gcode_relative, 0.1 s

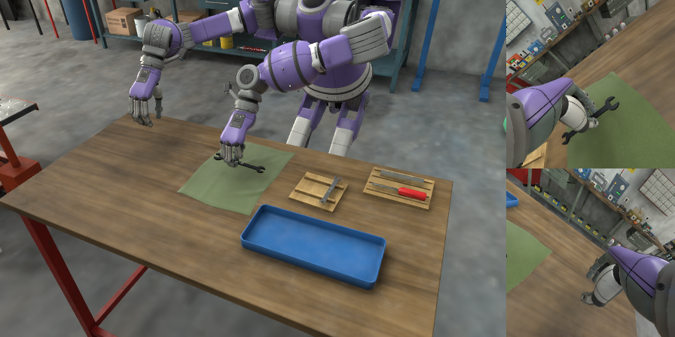R 624 -234 978, 0 0 -100, 99 14 0, 30, tips 15 24 124, 21 70 125, 4 69 125, -12 70 122. L 581 10 892, 0 0 -100, -100 -10 0, 7, tips 15 -35 125, 23 -57 125, 6 -56 125, -10 -42 56. Base. Camera 1262 553 1510, -65 -46 -60, -55 84 -4

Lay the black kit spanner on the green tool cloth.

T1 G91 G1 X0.0 Y0.0 Z0.0 A0.0 B0.0 C0.0 S29.9
T2 G91 G1 X0.0 Y0.0 Z-8.9 A0.0 B0.0 C0.0 S0.0
